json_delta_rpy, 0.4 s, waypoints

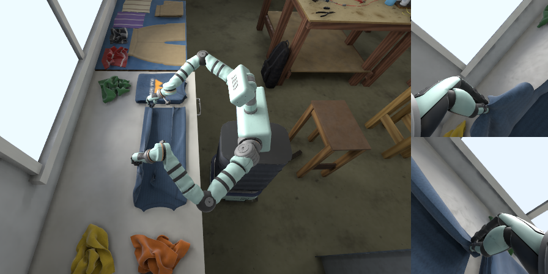R 689 -187 855, 25 3 -97, 96 10 25, 0, tips 13 29 105, 18 42 105, 3 41 106. L 648 288 986, 24 1 -97, -97 -3 -24, 0, tips 13 -31 105, 18 -41 105, 4 -39 106. Base. Camera 360 709 1932, -4 -53 -85, -100 -3 6

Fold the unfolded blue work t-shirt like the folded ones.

{"right": {"position": {"x": 7.5, "y": 0.5, "z": -7.2}, "rotation": {"roll": 0.0, "pitch": 0.4, "yaw": 0.0}, "thumb": {"thumb_x": 5.0, "thumb_y": 39.0, "thumb_z": -21.7}, "index": {"index_x": -3.2, "index_y": -23.8, "index_z": -13.9}, "middle": {"middle_x": 1.4, "middle_y": -14.0, "middle_z": -9.1}}, "left": {"position": {"x": 9.0, "y": 0.4, "z": -6.8}, "rotation": {"roll": -0.1, "pitch": 0.4, "yaw": 0.0}, "thumb": {"thumb_x": 5.7, "thumb_y": -38.8, "thumb_z": -22.8}, "index": {"index_x": -3.2, "index_y": 24.1, "index_z": -14.1}, "middle": {"middle_x": 1.1, "middle_y": 13.2, "middle_z": -8.8}}, "base": {"forward": -20.2, "left": -2.2, "turn_left": 0.0}}
